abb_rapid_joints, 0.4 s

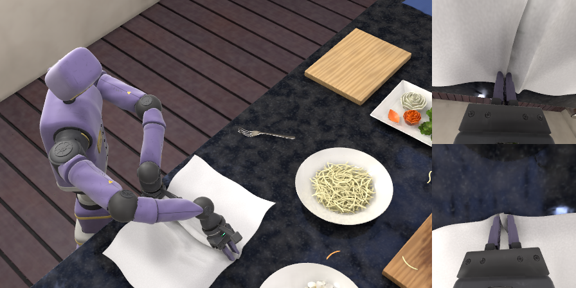R joints 100 51 -123 74 -115 52 80, 481 -354 16, 42 -35 -84, -64 -77 0, 12. L joints 89 -23 -102 72 89 -79 55, 256 -177 13, 0 0 -100, -65 -76 0, 2. Torso joints 397. Camera 503 -1168 1440, -3 66 -75, 100 -3 -6
T_ROB_R: MoveAbsJ [99.6,50.6,-123.1,74.4,-114.6,51.7,80.0], vmax, fine, tool0;
T_ROB_R: g_MoveTo 11.9;
T_ROB_L: MoveAbsJ [89.0,-23.2,-101.9,71.5,88.6,-78.9,55.2], vmax, fine, tool0;
T_ROB_L: g_MoveTo 2.2;
Set_torso [397.2];

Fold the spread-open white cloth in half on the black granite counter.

T_ROB_R: MoveAbsJ [100.8,51.0,-123.0,75.4,-114.3,53.0,79.0], vmax, fine, tool0;
T_ROB_R: g_MoveTo 5.9;
T_ROB_L: MoveAbsJ [89.8,-22.4,-100.7,72.5,89.2,-79.6,56.1], vmax, fine, tool0;
T_ROB_L: g_MoveTo 0.1;
